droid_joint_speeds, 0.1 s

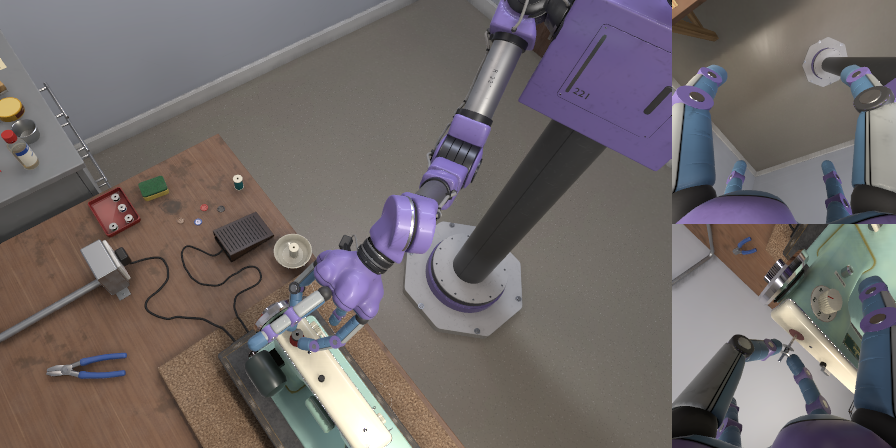R joints 45 -7 83 8 -96 -45, 852 -271 337, 73 -25 -64, 32 95 1, 16, tips 0 -17 179, 128 0 171, 1 19 179, -135 0 167. L joints 24 146 122 -64 105 -105, 329 363 560, 0 0 -100, 0 -100 0, 195, tips 0 110 179, 110 0 179, 0 -110 179, -110 0 179. Camera 1045 -140 1174, -43 -21 -88, -55 83 7

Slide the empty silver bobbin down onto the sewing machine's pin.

[-0.03, 0.00, 0.00, -0.01, 0.04, -0.01, 0.99, 0.000, 0.000, 0.000, 0.000, 0.000, 0.000, 0.000, 0.000, 0.000, 0.000, 0.000, 0.000, 0.00, 0.00, 0.00, 0.01, 0.00, 0.00, 0.00, 0.000, 0.000, 0.000, 0.000, 0.000, 0.000, 0.000, 0.000, 0.000, 0.000, 0.000, 0.000]
